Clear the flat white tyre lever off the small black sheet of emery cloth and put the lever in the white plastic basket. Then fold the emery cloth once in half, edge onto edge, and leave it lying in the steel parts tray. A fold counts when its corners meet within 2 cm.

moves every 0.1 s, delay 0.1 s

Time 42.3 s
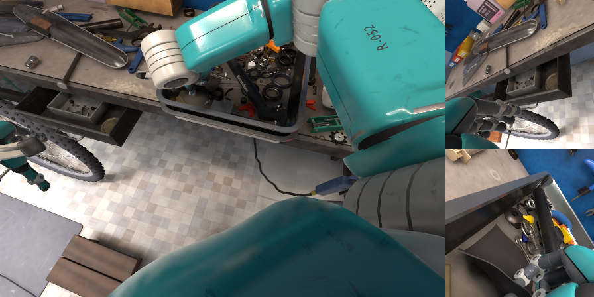C562 R486578330501600504529495596000t512524572i513533572m504530542r493528537l486528534e531525305 L440558277500600500547500412063t510508581i514431582m503430583r492430580l481431568e419553229

R504497511487500504500
R505498512485500504500
R506498512484500505500
R505499511486500505500
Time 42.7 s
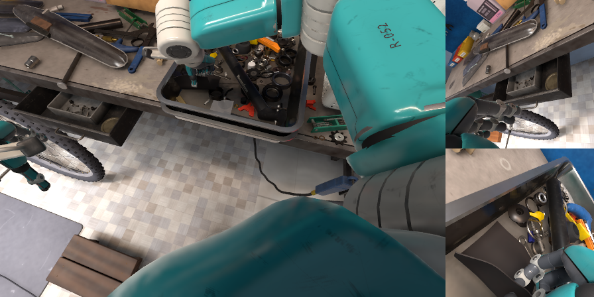C562 R488577335494598483529518594000t512524572i513533572m504530542r493528537l486528534e534526305 L440558277500600500547500412063t510508581i514431582m503430583r492430580l481431568e419553229

R504501509489500504500
R503502508490500503500
R504503507491500502500
R504504509492500502500
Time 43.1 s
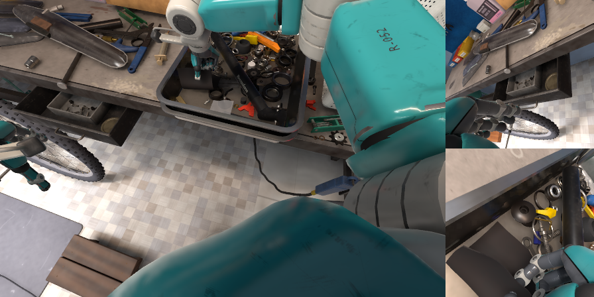C562 R489578338490595469528533590000t512524572i513533572m504530542r493528537l486528534e534527305 L440558277500600500547500412063t510508581i514431582m503430583r492430580l481431568e419553229

R505506510494500502500
R505507510496500502500
R505507509497500501500
R503504505
